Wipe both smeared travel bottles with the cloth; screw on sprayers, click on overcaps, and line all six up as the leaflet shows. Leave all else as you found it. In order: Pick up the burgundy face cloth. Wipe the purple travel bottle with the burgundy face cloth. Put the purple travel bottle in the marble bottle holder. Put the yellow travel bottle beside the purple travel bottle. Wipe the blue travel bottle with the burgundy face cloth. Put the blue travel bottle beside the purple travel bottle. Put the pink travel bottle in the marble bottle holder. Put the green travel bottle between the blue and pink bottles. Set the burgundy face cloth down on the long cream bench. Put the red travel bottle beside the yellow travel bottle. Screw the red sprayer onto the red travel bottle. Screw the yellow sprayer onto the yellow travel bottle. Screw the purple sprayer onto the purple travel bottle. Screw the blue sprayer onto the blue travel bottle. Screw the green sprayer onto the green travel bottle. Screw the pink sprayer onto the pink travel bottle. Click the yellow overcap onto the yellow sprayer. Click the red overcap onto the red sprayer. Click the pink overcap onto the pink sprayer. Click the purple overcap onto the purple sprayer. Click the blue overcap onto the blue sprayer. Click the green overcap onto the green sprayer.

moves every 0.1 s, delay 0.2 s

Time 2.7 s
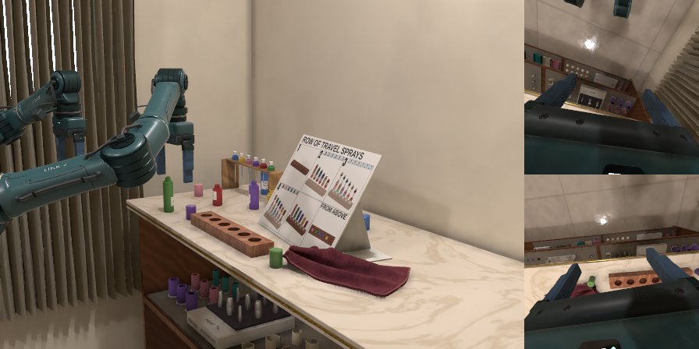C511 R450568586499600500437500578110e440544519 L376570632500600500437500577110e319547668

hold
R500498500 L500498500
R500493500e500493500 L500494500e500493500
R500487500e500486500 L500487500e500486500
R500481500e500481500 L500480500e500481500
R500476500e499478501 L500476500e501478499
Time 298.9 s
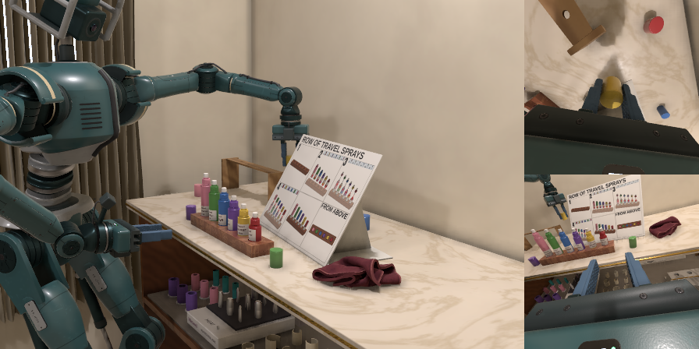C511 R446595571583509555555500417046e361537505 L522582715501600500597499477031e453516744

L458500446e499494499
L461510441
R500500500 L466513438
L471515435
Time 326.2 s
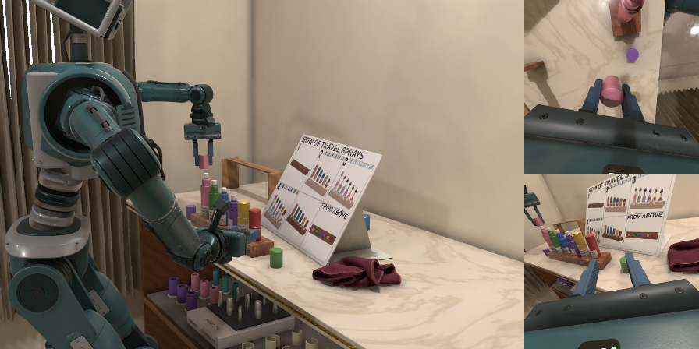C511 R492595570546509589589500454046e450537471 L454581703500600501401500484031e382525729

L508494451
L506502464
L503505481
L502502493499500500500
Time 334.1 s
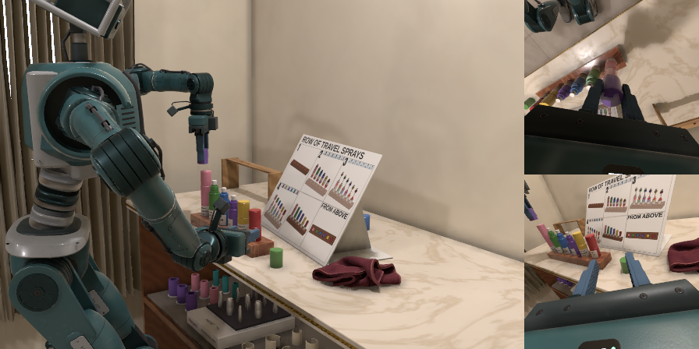C511 R492595570546509589589500454046e450537471 L459572674499600501517499599031e401517728

L539515444499502499500e565494464
L537521447499503500500e558501462
L528528461e541509470
L517530476499502499500
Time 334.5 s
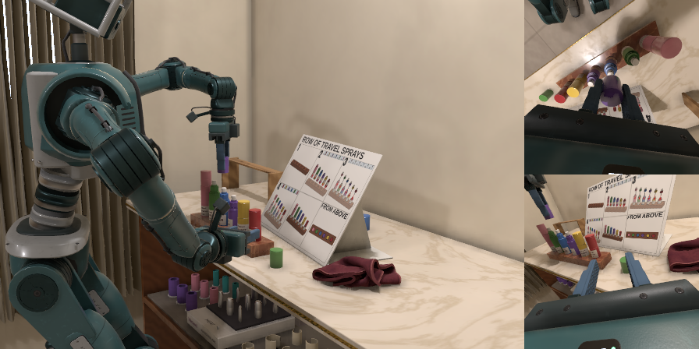C511 R492595570546509589589500454046e450537471 L475576651499600501521499598031e431512715

L508521489
hold
hold
hold
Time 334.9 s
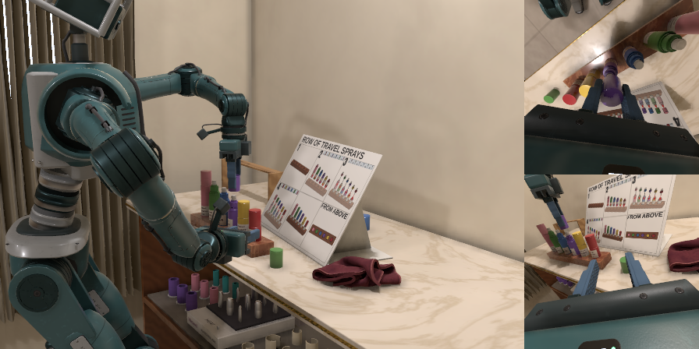C511 R492595570546509589589500454046e450537471 L482586642500600500523500597031e444516706

hold
L499510499
L499519497
L499523498
L500519499
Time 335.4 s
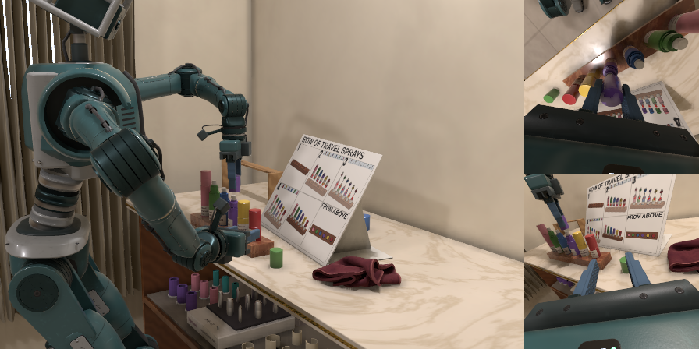C511 R492595570546509589589500454046e450537471 L481587642500600500523500597031e444516706

L500516500
L500512500
L500510500
L500508500
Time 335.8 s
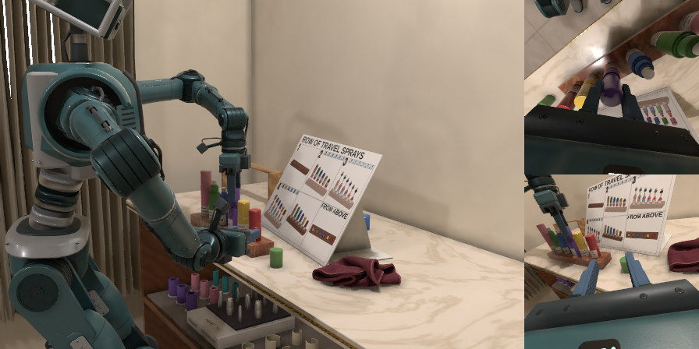C511 R492595570546509589589500454046e450537471 L481595641500600500523500597031e445521705

L500508500
L500510500
L500510500
L500509500
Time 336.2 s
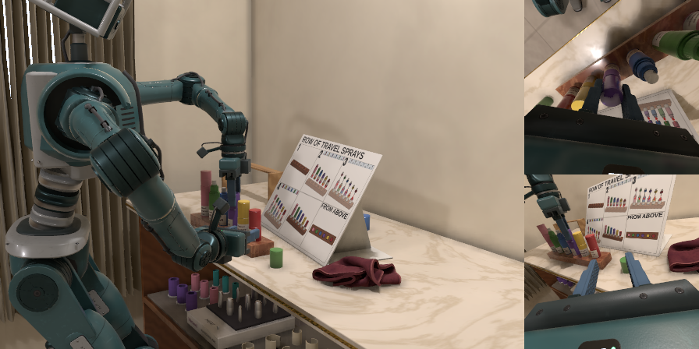C511 R492595570546509589589500454046e450537471 L481598641501600500523500597031e446522705

L500505501
L500501501
L500496500
L500492500e500493499
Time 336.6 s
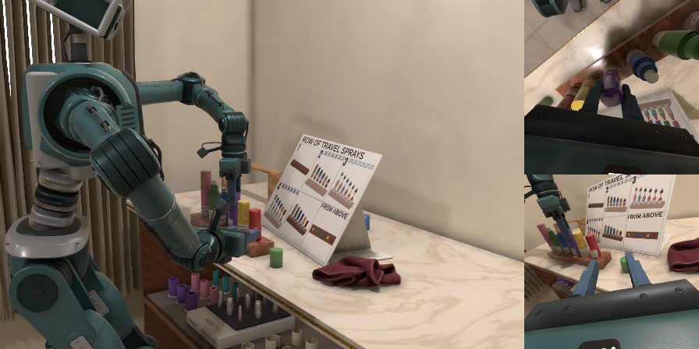C511 R492596570546509589589500454046e450537471 L481598641500600500523500597031e446522705

L500492500
hold
hold
L500500500
